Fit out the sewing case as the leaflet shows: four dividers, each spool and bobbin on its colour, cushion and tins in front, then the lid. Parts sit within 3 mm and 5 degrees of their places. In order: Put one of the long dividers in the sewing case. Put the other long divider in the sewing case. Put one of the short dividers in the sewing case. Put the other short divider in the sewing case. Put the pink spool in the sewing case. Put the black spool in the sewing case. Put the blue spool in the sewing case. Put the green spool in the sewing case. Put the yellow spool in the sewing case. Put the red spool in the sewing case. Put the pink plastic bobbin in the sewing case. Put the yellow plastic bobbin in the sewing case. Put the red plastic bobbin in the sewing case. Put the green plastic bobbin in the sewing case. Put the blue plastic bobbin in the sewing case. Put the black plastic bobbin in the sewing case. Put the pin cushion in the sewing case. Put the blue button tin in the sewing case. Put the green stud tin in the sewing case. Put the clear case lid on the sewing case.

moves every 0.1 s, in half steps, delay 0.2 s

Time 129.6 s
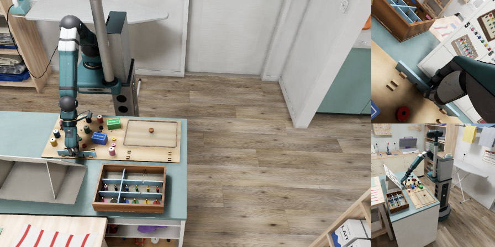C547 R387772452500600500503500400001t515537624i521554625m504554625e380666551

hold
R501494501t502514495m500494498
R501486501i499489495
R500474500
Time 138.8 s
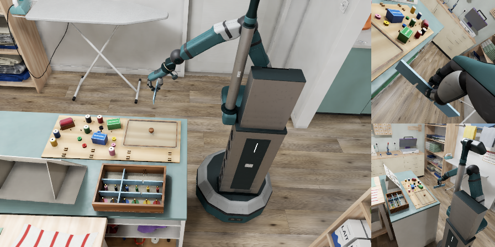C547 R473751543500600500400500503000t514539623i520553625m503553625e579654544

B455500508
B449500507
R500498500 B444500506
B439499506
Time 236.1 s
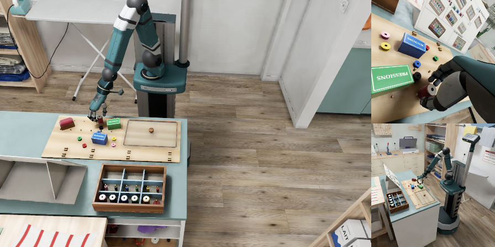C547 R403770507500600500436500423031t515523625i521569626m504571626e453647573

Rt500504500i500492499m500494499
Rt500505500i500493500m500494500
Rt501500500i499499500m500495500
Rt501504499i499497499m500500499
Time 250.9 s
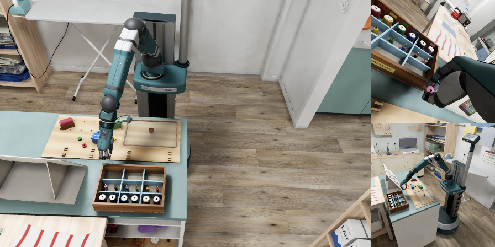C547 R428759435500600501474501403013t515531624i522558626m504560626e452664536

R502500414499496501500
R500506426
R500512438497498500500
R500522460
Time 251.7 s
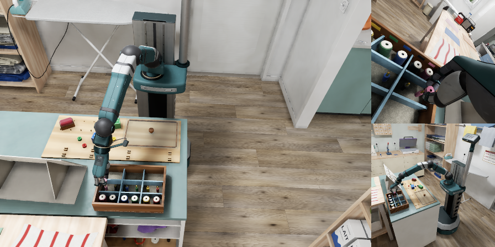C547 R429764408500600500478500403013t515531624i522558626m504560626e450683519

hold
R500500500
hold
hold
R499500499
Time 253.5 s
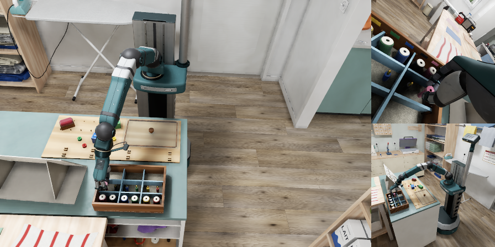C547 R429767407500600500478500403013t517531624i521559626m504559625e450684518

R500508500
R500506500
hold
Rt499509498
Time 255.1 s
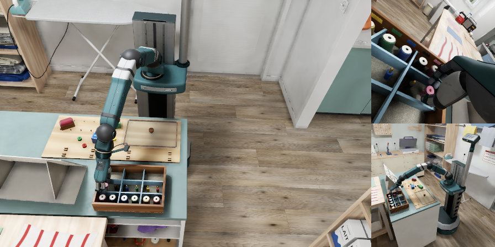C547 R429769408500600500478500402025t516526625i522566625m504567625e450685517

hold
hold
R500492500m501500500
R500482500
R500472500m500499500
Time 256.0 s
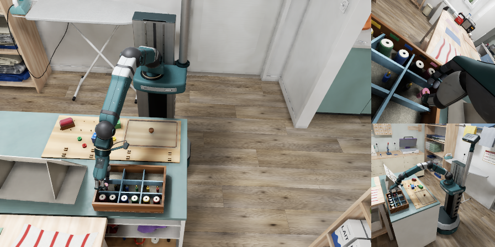C547 R429763408500600500478500403024t515527624i522566626m504567625e450682519

R498490549t500499500m500501500
R494498571500504500500
R492498586t500498500i500502500m500502500
R492498598503506500500
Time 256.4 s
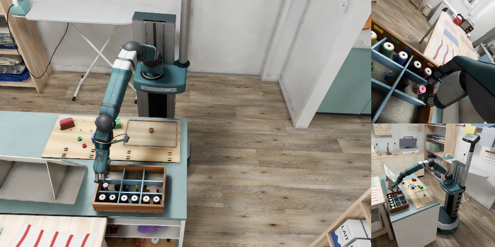C547 R429759415500600499477499403025t515527624i522567626m504567625e451673526

R495498603503506500500t500498500
R492500603503506500500m500501500
R491502602503506500500i499501500
R492502600503506500500t500499500
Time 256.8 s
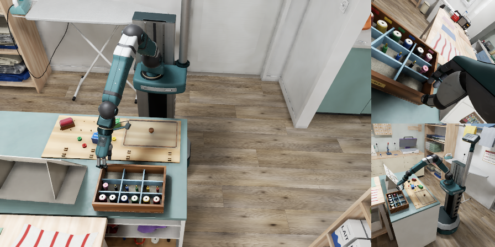C547 R428758435500600499473499404029t515525624i522569626m504569625e452661540

R494500602501506499500i500501500
R494500602500508500500
R492502600501508499500
R494502588503508500500
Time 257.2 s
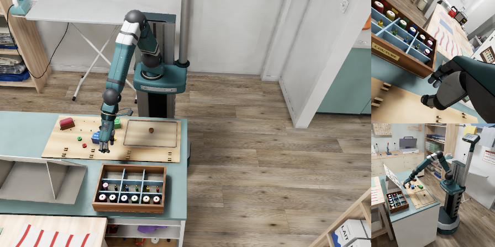C547 R427759456500600499469499405030t515524624i521570626m504569625e454652554

R497502574503506500500
R500514557501504499500
R500530542501504499500
R498540524
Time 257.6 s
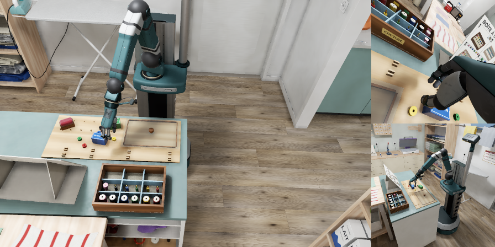C547 R426759473500600499464499407030t515524624i521570626m504569625e457648564

R497540511
R499540504
R500540500
R500540500
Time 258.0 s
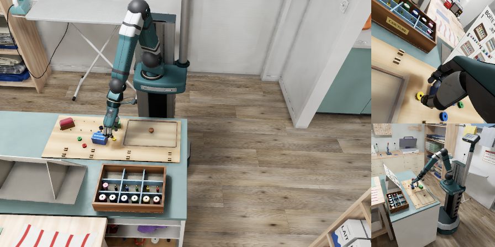C547 R426767478500600500463500407030t515524624i521570626m504569625e455650561

R500536500
R499528501
R499518501500500500500
R499508501
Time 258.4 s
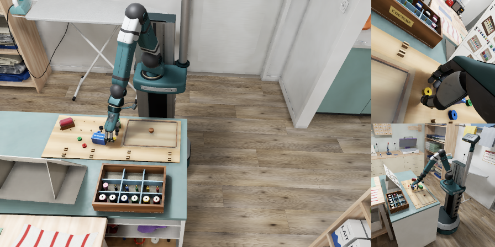C547 R426775478500600500463500407030t515524624i521570626m504569625e453652555

hold
R501502501
hold
Rt500505500i500494500m500495500
R500502500
Rt500505500i500493499
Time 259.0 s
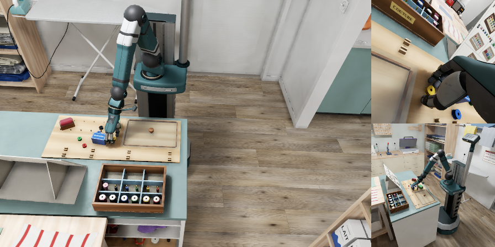C547 R426776478500600500463500407030t515524624i521570626m504569625e452653555

Rt500505500i500492499m500495500
Ri500492499m500495500
Rt500504500m500495500
Rt500499500i500495500m501500500
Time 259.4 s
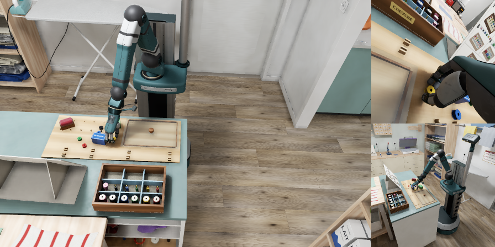C547 R426776478500600500463500407017t515530624i521562625m504563625e452653555

Rt500503499i500499500m500499500
Rt500507498i499497499m500498499
R500500500t501509497
R500494500t501509498i499496499m500496499
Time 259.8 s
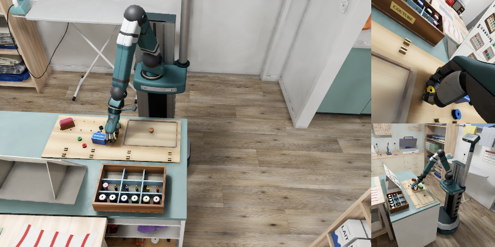C547 R426776478500600500463500407015t515530625i522559626m504562626e452653555

R500484500t501507499m500497499
R499466499t500505499i500496499
R499452499
R500442497
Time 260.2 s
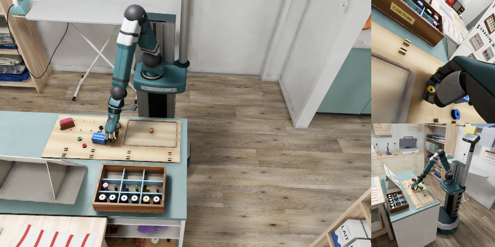C547 R426774478500600500463500407014t516532624i521560626m504561626e453651557

R503438494500498500500i500497499
R511446480500496500500
R523462463500492500500
R537482444500488500500
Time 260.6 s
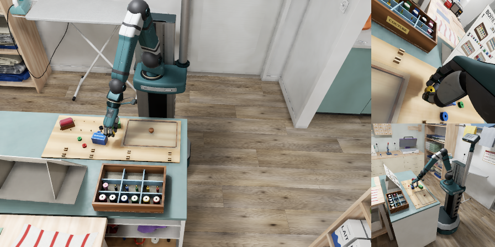C547 R426762477500600500464500407014t515531624i521559626m504561626e457648565

R549496432500484500500
R557504424500482500500
R564504417500482500500t500506499
R564504411499484499500t500507498i500496498
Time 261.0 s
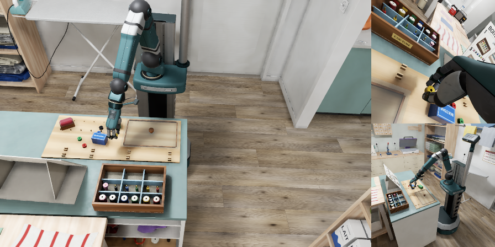C547 R434759466500600500473500404014t515532624i521559626m504561626e457650558

R564502408499484499500t500508498m501496498
R564500408499486499500
R566498413499486499500i499496499
R564498414497486500500
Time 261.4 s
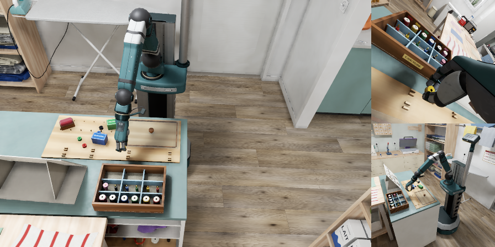C547 R447760447500600501484501401013t515532624i522559625m504561625e459656545

R561500417497486500500
R560500416499488499500
R560500418499490499500
R557498421499490499500
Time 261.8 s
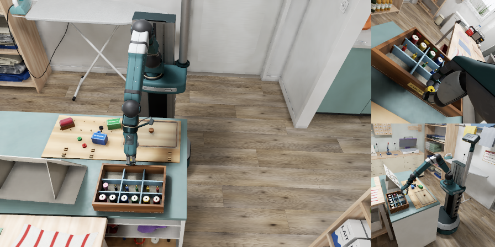C547 R459759430500600501494500400013t515532624i521559625m504561625e463664534

R551498427499490501500
R544502437497492500500
R537508449499494499500
R524520465
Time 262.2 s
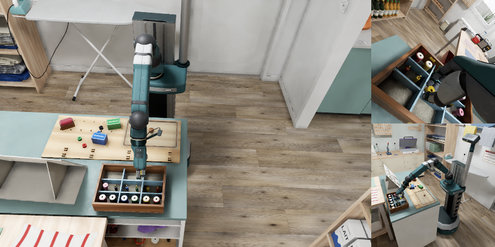C547 R470759414500600501501501400013t515532624i521559625m504561625e466674523

R513530479t500506498i500497499m500497499
R504528490i500498499
R503518497
R500508500t500505499
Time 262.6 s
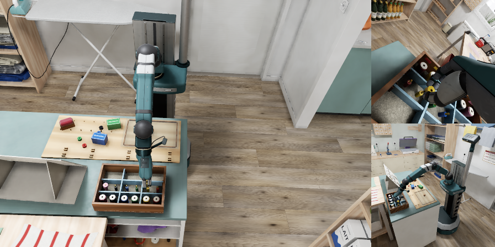C547 R475764407500600501503501400013t515532624i521559625m504561625e468680518

hold
hold
hold
R501502501
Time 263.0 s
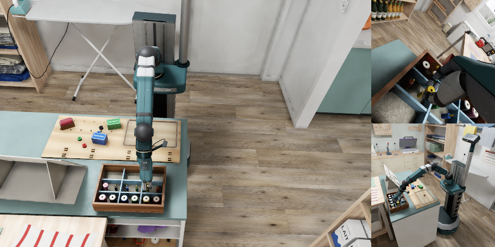C547 R475765407500600500503500400014t515531624i521559625m504561625e468681518

R503504500
R501506499
R499506499
R500506500
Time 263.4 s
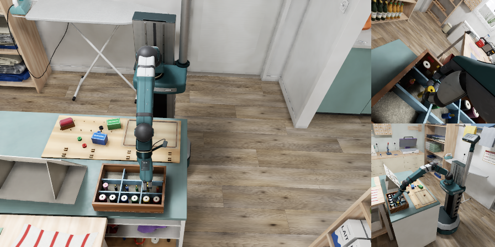C547 R475766407500600500503500400014t515531624i521559625m504561625e468681518

R500504500
hold
hold
hold
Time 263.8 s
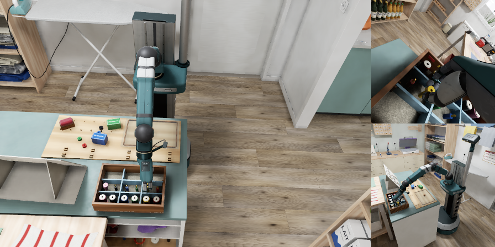C547 R475767407500600500503500400014t515531624i521559625m504561625e468682518

R500504500
R500506500
R501508501
R500510503
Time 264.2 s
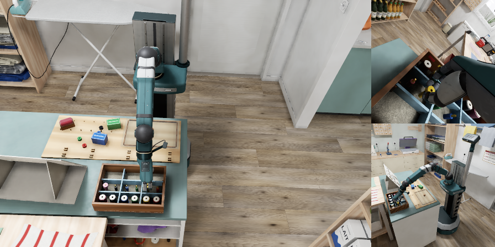C547 R475768407500600500503500400014t515531624i521559625m504561625e468682518

R499510501
R500510500
hold
hold
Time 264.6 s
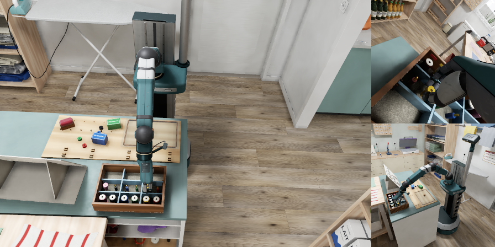C547 R475770407500600500503500400014t515531624i521559625m504561625e468682517

hold
Rt500503499i500499500m500498499
Rt499500500i500499500m500499500
Rt500498500i500502500m500502500
Rt500496500i500504500m500504500
Rm500504500
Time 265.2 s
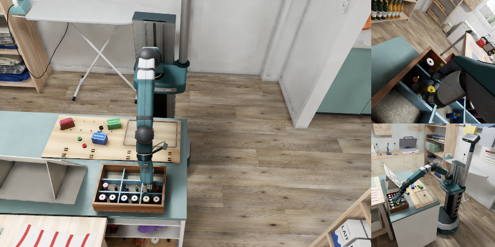C547 R475770407500600500503500400015t515531624i521559625m504562626e468683517

hold
hold
Rm500503501
hold
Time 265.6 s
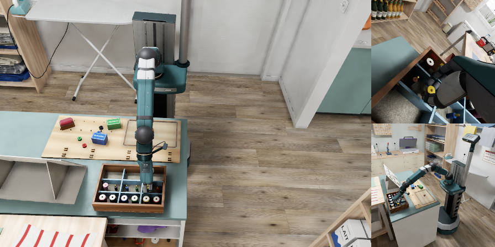C547 R475770407500600500503500400020t515529624i521563625m504565625e468682517

Rt500497501m500504501
hold
Rm500504501
Rm500504501
Rt500496500m500505501
hold
R500496500
R500488500
R503478500t500495501
R503470500t500498500i500501500m500500501
R501466501t500502500i500502500m500498500
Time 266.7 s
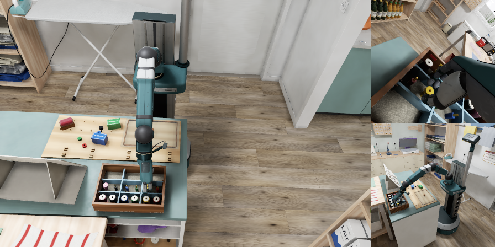C547 R475767407500600500503500400026t515525625i521563625m504569626e468682518

R497460503m500497499
R486462511500502500500i500502500m500498499
R470474521500504500500
R453488532500506500500i500502500
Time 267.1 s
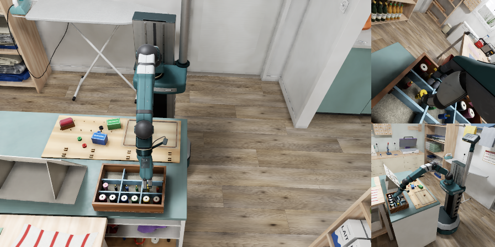C547 R474760408500600500502500400024t515527625i521565625m504567625e467678520

R439498543500510500500
R425502552500512500500t500499500m500501500
R416504557500514500500
R412502559501516501500t500498500i500501500m500502500
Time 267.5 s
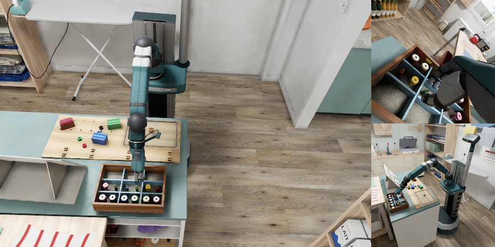C547 R462758416500600499496499400025t515527625i521567625m504567625e463671527

R412498559503516500500
R411496557501516501500i500502500
R409498559501516501500i500501500
R409500559500518500500t500499500i500501500m500501500
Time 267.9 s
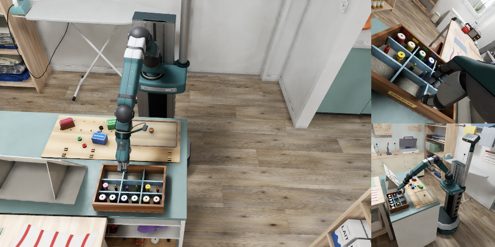C547 R445758428500600500484500401028t515525625i521568625m504569625e457664534

R409502559500518500500
R411502560501518501500
R411502563503518500500
R410500566501520499500
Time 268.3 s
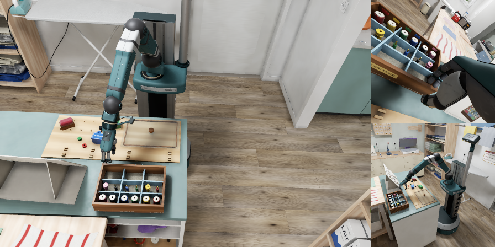C547 R427759440500600499472499404030t515524625i521569625m504569625e452660541

R412500565500520500500
R415498562500518500500
R419500560501518501500
R423500556500518500500
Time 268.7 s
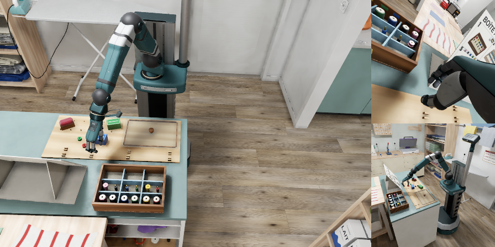C547 R409759453500600499459500409030t515524625i521569625m504569625e448657548

R429498550500516500500
R440506539501514501500
R453524532501510501500
R470538521
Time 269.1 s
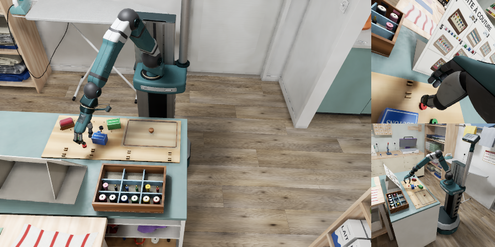C547 R396759463500600499448500414030t515524625i521569625m504569625e444656552

R486544511
R496542504500502500500
R496540501
R496538501
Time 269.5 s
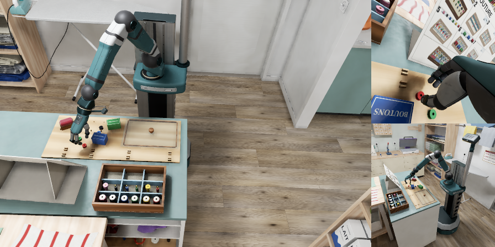C547 R392767466500600500446500416030t515524625i521569625m504569625e441658549

R497538500
R500532500
R500524500
R500514500
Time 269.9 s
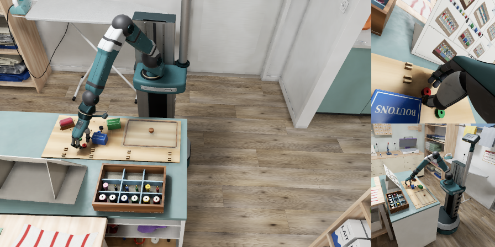C547 R391775466500600500446500416030t515524625i521569625m504569625e438661546

R500506500
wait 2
R501502501
R504502501t500505500i500496500m500495500
Rt500505500
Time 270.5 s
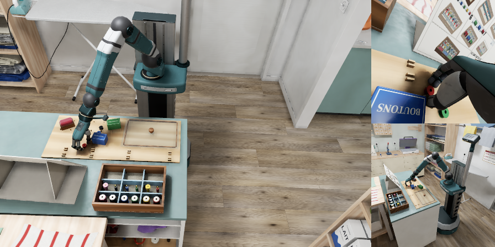C547 R391776466500600500446500416030t515524624i521569625m504569625e438662545

Rt501505500i500496500m500495500
R500502500t501506500i500496500m500495500
Ri500496500m500495500
Rt501507499i500496500m500495499
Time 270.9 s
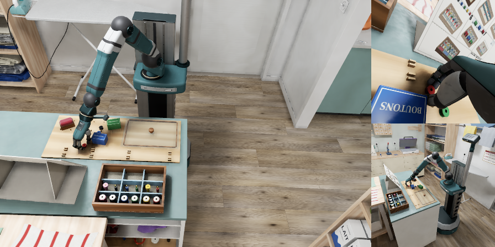C547 R392776466500600500446500416022t514527625i521565625m504564626e438662545

Rt501508499i500496500m500494500
Rt501508499i500496500m500495500
Rt501503499i500495500m500501500
R499502499t501506499i500499500m500499499
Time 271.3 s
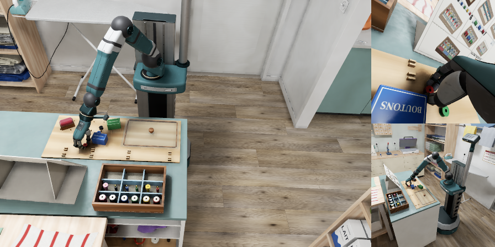C547 R392776466500600500446500416015t514529625i521560625m504558626e438662545

R499494499t501510497i499497498m500497498
R500484500t501512497i499497498
R500466500i499495498
R501452501m500495499
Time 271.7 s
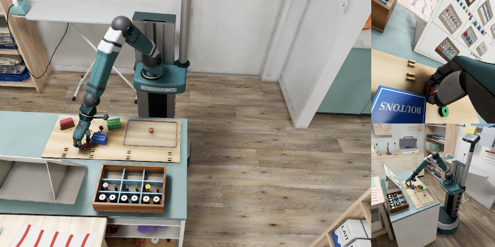C547 R392775466500600500446500416013t515531625i521560625m504559625e439661546

R500440500
R503438497500498500500i500494498
R517446486500494500500
R536458473500490500500
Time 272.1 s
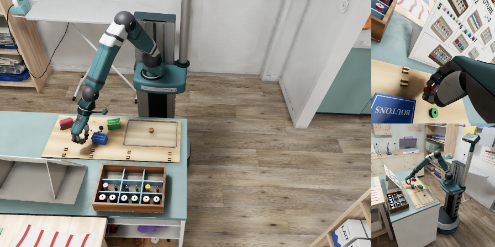C547 R392764466500600500446500416013t515531625i521560625m504558626e442657551

R554478461500486500500
R567492451501484499500
R578500445501482499500
R587498443500480500500
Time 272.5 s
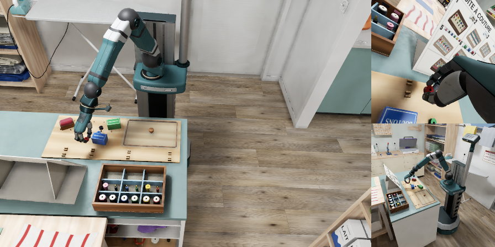C547 R402758459500600500454500411013t515531625i521560625m504558626e446656551

R592500443500480500500
R594502441500480500500
R597504438499480499500
R598502437499480499500
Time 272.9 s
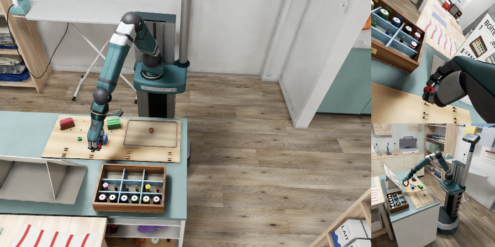C547 R420758447500600501467501406013t515531625i521560625m504558626e451658545

R597502438499480499500
R595502440500480500500t499509498m501495498
R595502443499482499500
R597500444499482499500
